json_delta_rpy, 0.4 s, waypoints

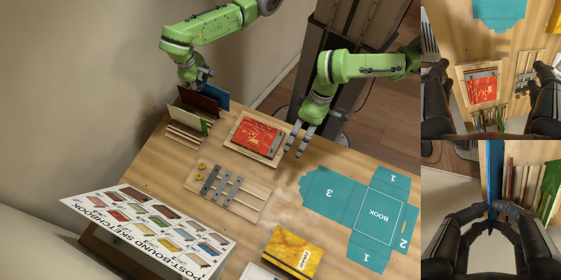R 363 -275 151, -23 -5 -97, 95 21 -24, 0, tips 19 -5 146, 18 7 145, -18 6 145, -18 -6 146. L 316 101 142, 28 1 -96, 94 17 28, 126, tips 18 74 146, 18 -74 147, -18 -74 146, -18 74 147. Base. Camera 779 253 1014, -28 -36 -89, -66 75 -9

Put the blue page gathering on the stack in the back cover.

{"right": {"position": {"x": -25.1, "y": 119.6, "z": 10.5}, "rotation": {"roll": 0.2, "pitch": -0.1, "yaw": 0.0}, "thumb": {"thumb_x": 0.0, "thumb_y": 29.2, "thumb_z": -20.2}, "index": {"index_x": 0.0, "index_y": -41.8, "index_z": -33.8}, "middle": {"middle_x": 0.0, "middle_y": -40.8, "middle_z": -33.8}, "ring": {"ring_x": 0.0, "ring_y": 40.2, "ring_z": -33.2}}, "left": {"position": {"x": -4.7, "y": 14.5, "z": 23.9}, "rotation": {"roll": 2.8, "pitch": -26.5, "yaw": -4.1}, "index": {"index_x": 0.0, "index_y": 0.1, "index_z": 0.0}, "middle": {"middle_x": 0.0, "middle_y": 0.1, "middle_z": 0.1}}}
